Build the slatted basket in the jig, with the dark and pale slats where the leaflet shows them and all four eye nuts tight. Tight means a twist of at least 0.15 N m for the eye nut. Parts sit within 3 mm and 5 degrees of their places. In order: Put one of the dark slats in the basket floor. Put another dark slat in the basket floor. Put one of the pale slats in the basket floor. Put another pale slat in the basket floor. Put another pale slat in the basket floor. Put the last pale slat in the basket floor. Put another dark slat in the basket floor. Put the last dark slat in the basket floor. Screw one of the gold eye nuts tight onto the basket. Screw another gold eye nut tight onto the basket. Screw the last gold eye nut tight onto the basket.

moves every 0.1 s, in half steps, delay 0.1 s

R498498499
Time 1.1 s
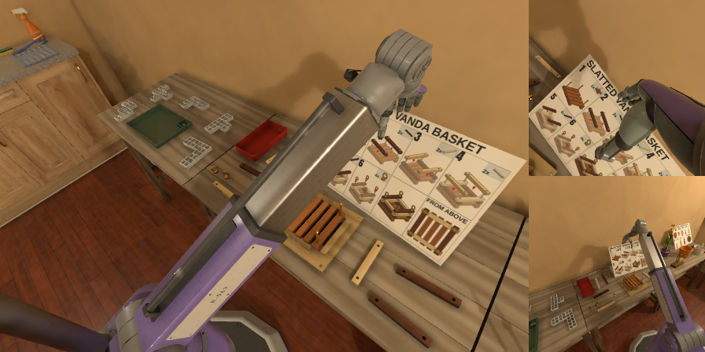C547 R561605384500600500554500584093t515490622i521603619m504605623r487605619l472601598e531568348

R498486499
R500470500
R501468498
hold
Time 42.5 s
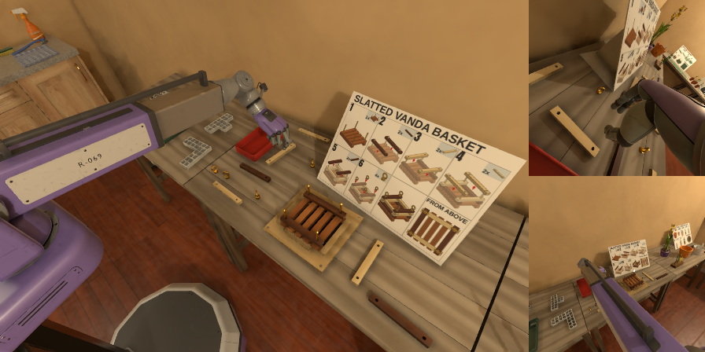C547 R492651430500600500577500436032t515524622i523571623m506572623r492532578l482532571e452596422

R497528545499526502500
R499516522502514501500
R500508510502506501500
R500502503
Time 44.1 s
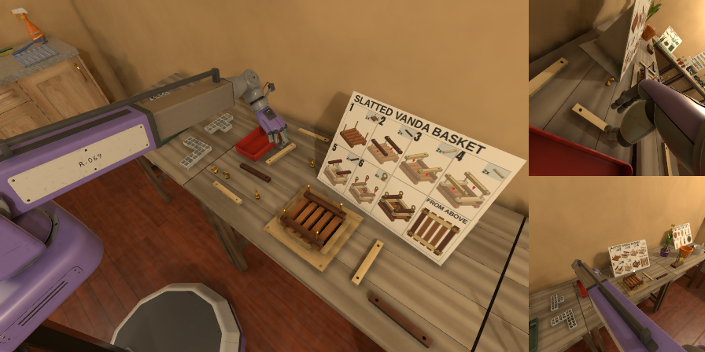C547 R492660439500600500564500423032t515524622i523571623m506572623r492532578l482532571e457606439

R504548501500502500500t500502500i500495500m500498500
R501542498t500506500m500494500
R501532496t500503500m500497500
R501516496t500509498i500494499m500495499r500499499l501500499
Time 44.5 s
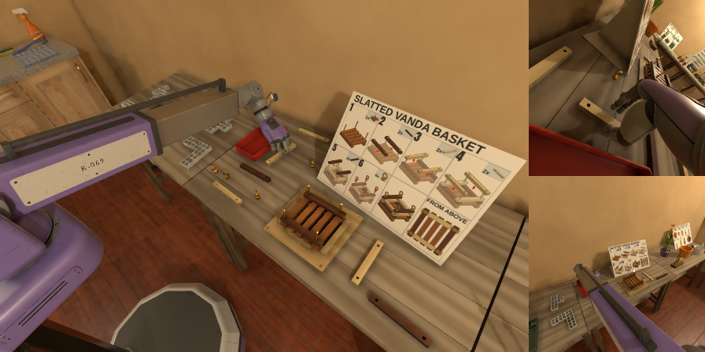C547 R493670439500600499563500422025t515527622i523566623m506568623r492532578l482532571e458614439

Rt500502500i500499500m500498500r499500500l501500500
hold
hold
R500500497t500501500i500497500m500498500
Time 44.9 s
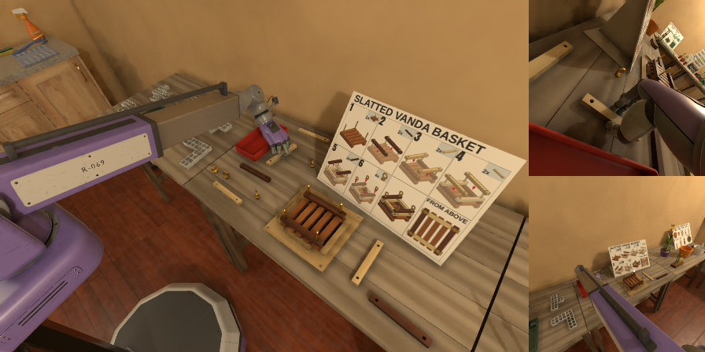C547 R493672439500600499563500422020t515530622i523565623m506565623r491532578l482532571e458615439

R500502497t500505500i500493499m500495500
Rm500494500
Rt499500500i500499500m500494500
Rt500504499i500499500m500499499
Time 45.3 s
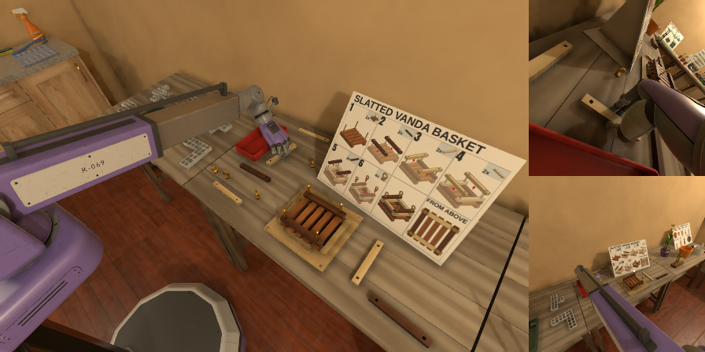C547 R493672439500600499563500422015t515531623i524561623m506562624r491532578l482532571e458615439

Ri500498500r500499497l501500498
Rr501499496l501499497
Rm500498499r501499496
Rr500499496l501500498
R500498500
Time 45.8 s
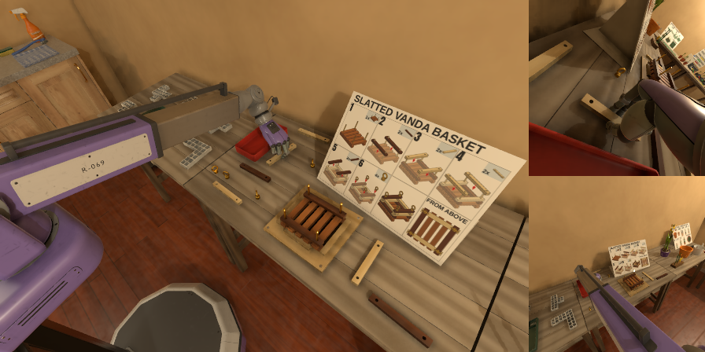C547 R493672439499600499563500422015t515531623i524561623m506562623r492531575l482531568e458615439

R500490500
R497480500
R498464499
R500454497
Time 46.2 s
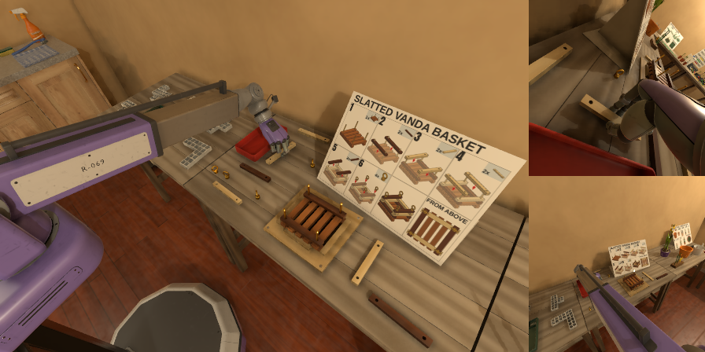C547 R493669439500600499563500422015t515531623i524561623m506562623r491530574l482532566e458613439

R502454497
R502462497
R501478498
hold
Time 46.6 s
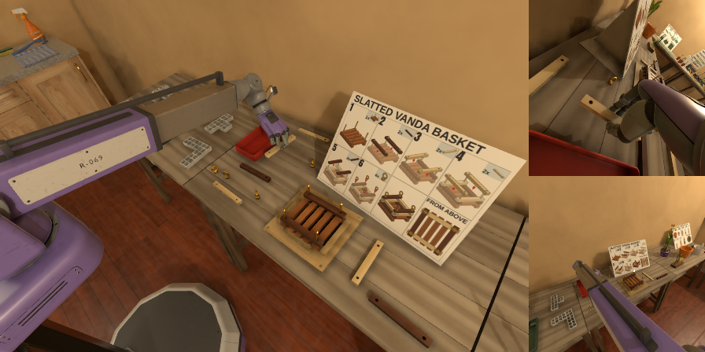C547 R493661439500600500563500422015t515531623i524561623m506562623r491530574l482532566e458606439

hold
hold
R504490471501498498500t501505499m500499500l501500500
R507482439
R509474413502496501500
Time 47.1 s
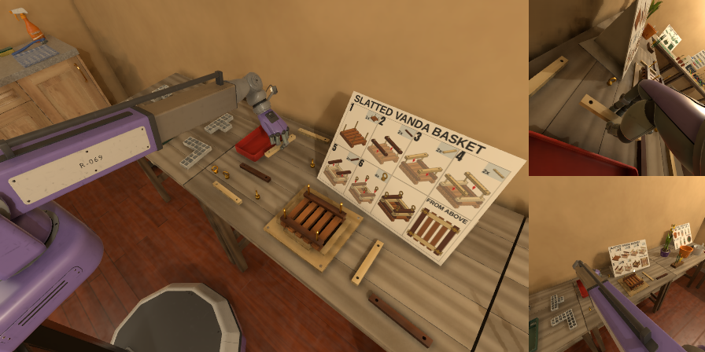C547 R494660435500600500564500423015t515531623i524561623m506562623r491530574l482531566e458604433

R512472402502496501500
R513474396500496500500
R515474395500496500500
R513476396500496500500
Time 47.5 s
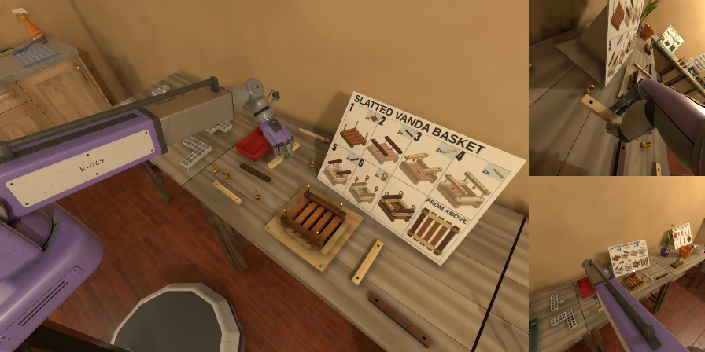C547 R496655417499600501566501425015t515532623i524561623m507562623r491530573l482531566e458600418

R515476395500496500500
R514474392500496500500
R515474390500496500500
R513474391
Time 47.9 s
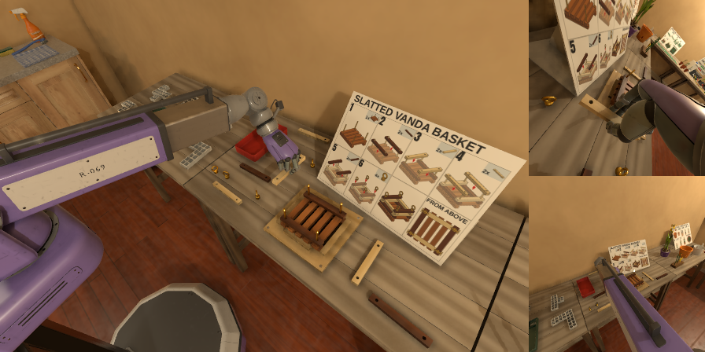C547 R500650395499600501568502427015t515532623i524561623m507562623r491530573l482531566e459595396

R511474397500496500500
R508478417
R507484443
R504492471498500499500
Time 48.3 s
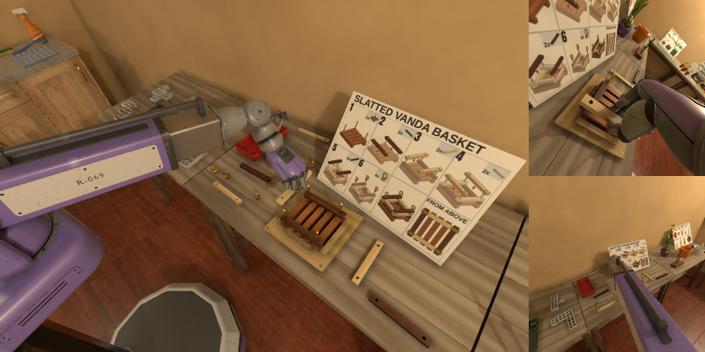C547 R502645374498600502570503429015t515532623i524561623m507562623r491530573l482531566e460590377

R501496488
R501498496
hold
hold
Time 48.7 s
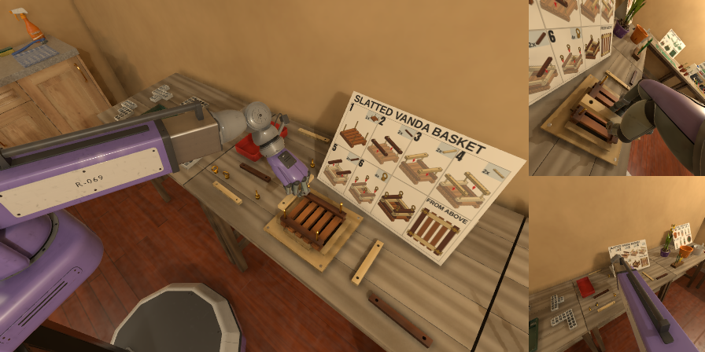C547 R503644370499600501570502429015t515532623i524561623m507562623r491530573l482531566e460589374

hold
hold
hold
R500500500
R499500502
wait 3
R500508497499500502500
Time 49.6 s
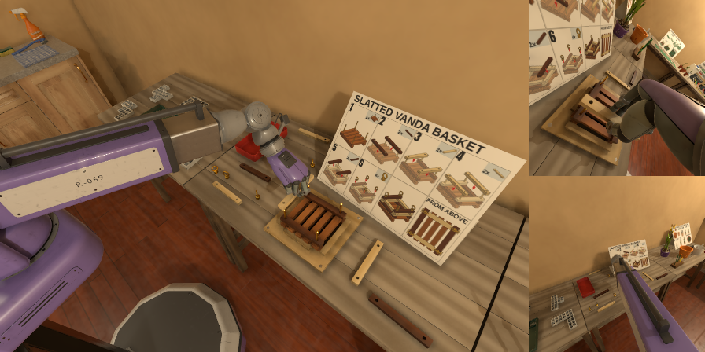C547 R503644370499600501570502429015t515532623i524561623m507562623r491530573l482531566e460590374

R499516494496502502500
R500518497
R500514500
R500510500
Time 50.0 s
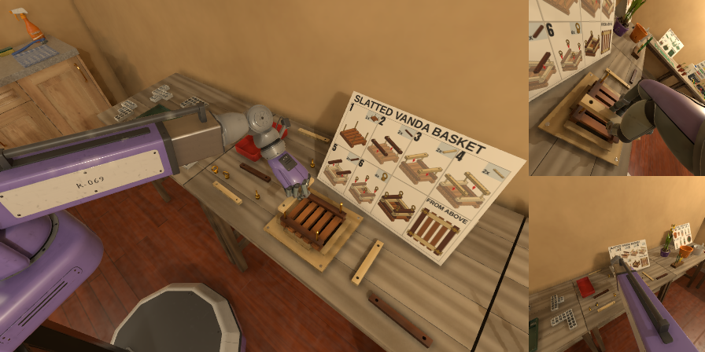C547 R503647370498600500570501428015t515532623i524561623m507562623r491530573l482531566e461592375

R501508498
R501506498
hold
hold
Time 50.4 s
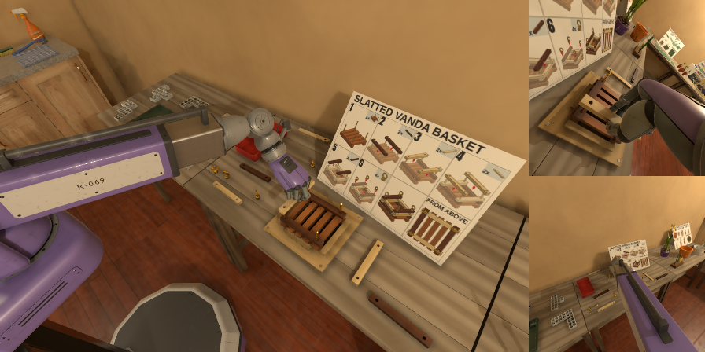C547 R503649370498600500570501428015t515532623i524561623m507562623r491530573l482531566e461594375

hold
R498522499t501502499i500499500
R498544499500500497500t499500500i499500500m500499500r500500501l500500501
R500546500t500499500i500501500m500501500r500500501l500500501
